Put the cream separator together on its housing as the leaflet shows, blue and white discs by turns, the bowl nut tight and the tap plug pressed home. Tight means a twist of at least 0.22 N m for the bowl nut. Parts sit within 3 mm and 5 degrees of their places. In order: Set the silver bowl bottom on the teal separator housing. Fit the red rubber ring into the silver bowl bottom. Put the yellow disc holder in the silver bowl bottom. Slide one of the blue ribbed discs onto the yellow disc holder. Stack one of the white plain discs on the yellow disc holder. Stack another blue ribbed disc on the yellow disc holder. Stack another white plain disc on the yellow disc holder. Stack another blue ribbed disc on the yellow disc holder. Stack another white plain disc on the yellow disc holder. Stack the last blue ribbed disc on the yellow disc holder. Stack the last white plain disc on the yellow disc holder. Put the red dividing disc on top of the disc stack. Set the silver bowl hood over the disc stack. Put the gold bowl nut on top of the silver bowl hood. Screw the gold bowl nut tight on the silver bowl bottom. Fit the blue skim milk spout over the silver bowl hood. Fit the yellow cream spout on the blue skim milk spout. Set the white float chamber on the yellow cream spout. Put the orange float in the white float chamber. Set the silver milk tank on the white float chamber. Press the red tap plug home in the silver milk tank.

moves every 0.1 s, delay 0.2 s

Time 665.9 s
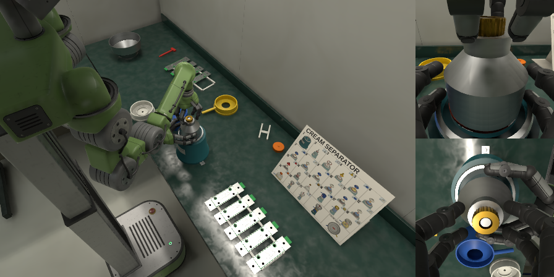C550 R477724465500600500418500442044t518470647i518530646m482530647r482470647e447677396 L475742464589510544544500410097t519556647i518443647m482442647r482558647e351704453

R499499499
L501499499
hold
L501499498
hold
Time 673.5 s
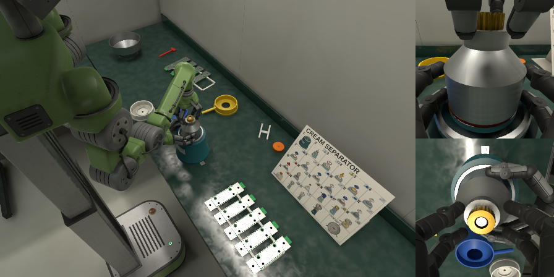C550 R477724465500600500418500442044t518470647i518530646m482530647r482470647e447677395 L475743464589510544544500410088t518552646i518448646m482447646r482552646e351704454

R501498500499500504500
R501498499
hold
hold
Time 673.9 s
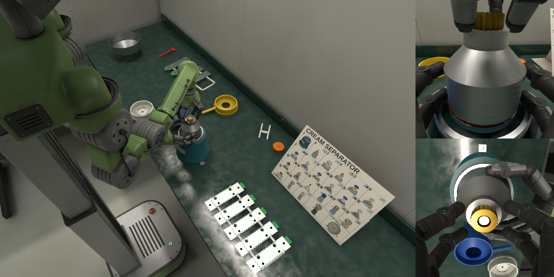C550 R477724465494600499418495442044t518470647i518530646m482530647r482470647e449675397 L475743464589510544544500410088t518552646i518448646m482447646r482552646e351704454

hold
R499500499t500505500i500495500m500495500r500505500
hold
Rt500505500m500495500r500505500
R499499499t500505500i500496500m500495500r500505500
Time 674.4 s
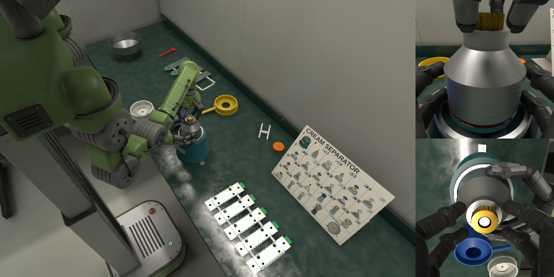C550 R478724465494600499418495442040t518472647i518528646m482528647r482472647e449675397 L475743464589510544544500410088t518552646i518448646m482447646r482552646e351704454

Rt500505500i500496500m500495500r500505500
Rt500505500i500496500m500495500r500505500
Rt500505500i500496500m500495500r500505500
Rt500505500i500496500m500495500r500505500
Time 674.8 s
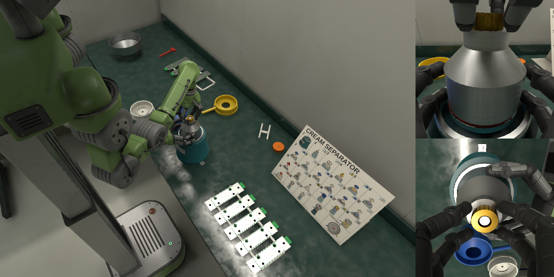C550 R477724465494600499418495442028t518479647i518523646m482522647r482478647e449675397 L475743464589510544544500410088t518552646i518448646m482447646r482552646e351704454

Rt500505500i500496500m500495500r500505500
Rt500505500i500496500m500495500r500505500
Rt500506499i500496500m500495500r500505500
Rt500506499i500495500m500495500r500505500
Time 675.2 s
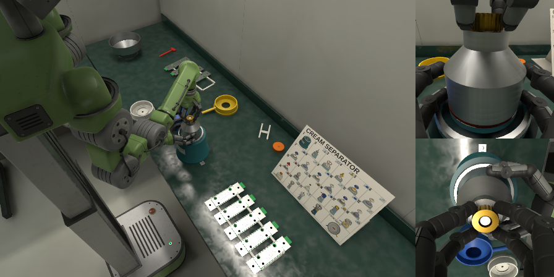C550 R478724465494600499418495442019t518483647i518518646m482516647r482484647e449675397 L475743464589510544544500410088t518552646i518448646m482447646r482552646e351704454

Ri500494500
Rm500495499
Ri500493499
Rt500509497i500490496m500490496r500509496
Rt500518492i500477489m500477489r500522489
Rt500504498i500494498m500496498r500503498
R499500499500501500500t500512495i500484494m500485494r500514494
R499500499500506500500t500518492i500475489m500476489r500523489
R500500499500512500500t499523489i500469484m500470484r500529484
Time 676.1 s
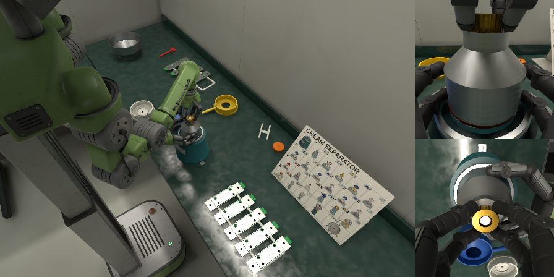C550 R478724465494600499418495442016t519485647i518517647m482514647r482487647e449675397 L475743464589510544544500410088t518552646i518448646m482447646r482552646e351704454

R500500499500515500500m500469484r500529484
R500499499499514500500
R499499499500509500500r500529485
Ri500469484
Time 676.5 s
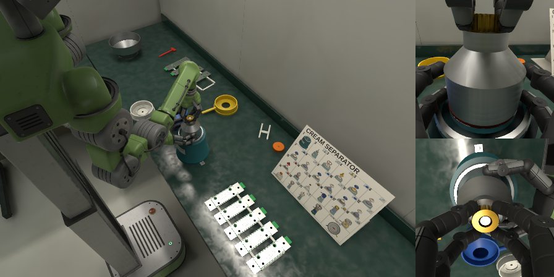C550 R478724465494600499412494454015t519486647i518516647m482514647r482488646e449676397 L475743464589510543544500410088t518552646i518448646m482447646r482552646e351704453

R499499498
hold
R499499498500502500500
R500499499499507500500
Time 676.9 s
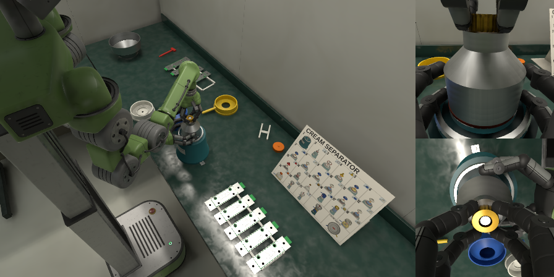C550 R478724465494600499408494460015t519486647i518516647m482514647r482488646e449677397 L475743464590510543544500410088t518552646i518448646m482447646r482552646e351704453

R500499499499513500500
R499499498499517500500
R499499498500517500500r500528485
R500499498500511500500
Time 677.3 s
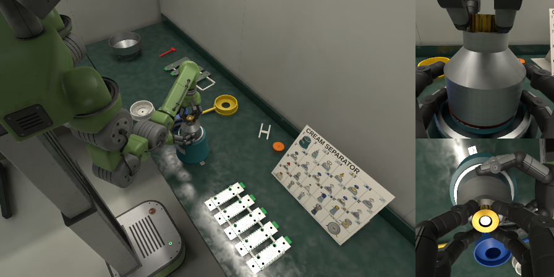C550 R478724465494600499404494471015t520486647i518516647m482514647r482488646e449677398 L475743464590510543544500410088t518552646i518448646m482447646r482552646e351704453

R500499498500505500500m500470484
hold
R499499499i500469485
R499499499500502500500
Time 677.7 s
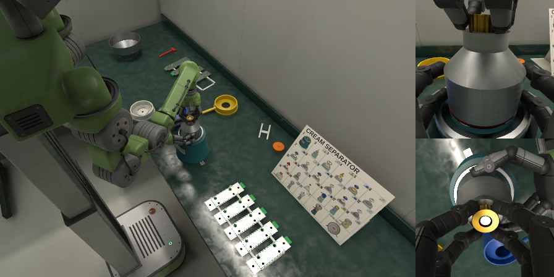C550 R478724465494600499402494484015t520486647i518516647m482514647r482489646e449678398 L475743464590510543543500410088t518552646i518448646m482447646r482552646e351704453

R499499498500508500500
R500499498500514500500
R499499498499518500500i500470485
R499499499499519500500t499522490
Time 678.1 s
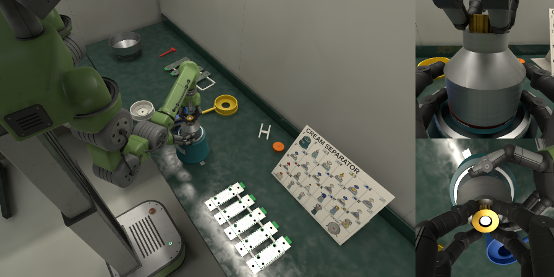C550 R478724465494600499401494490015t520485647i518516647m482514647r482489646e449678398 L475743464590510543543500410088t518552646i518448646m482447646r482552646e351704453

R499499499499519500500r500527486
R499499498499517500500
R499499498500512500500
Rm500471485 Lt500493500i500506500m500506500r500493500
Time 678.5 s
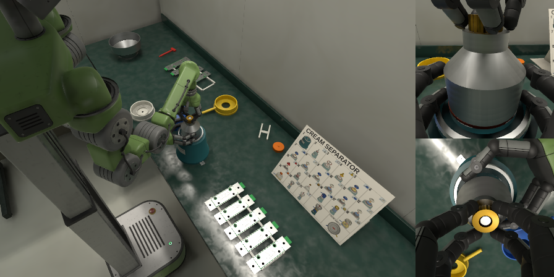C550 R478724465494600499401495515015t520486647i518516647m482514647r482489646e449679398 L475743464590510543543500410088t518552646i518448646m482447646r482552646e351704453

Lr500493501
R499500499500501500500t497518491i500473487m500476487r500524487 Li500511500m500508501r500492501
R499500499t497517492i500474488m500477488r500523488 Lt500485500i500523500m500520500r500481500
Rt497516492i500474488m500478489r500523489 Lt500482500i500528499m500526500r500476499
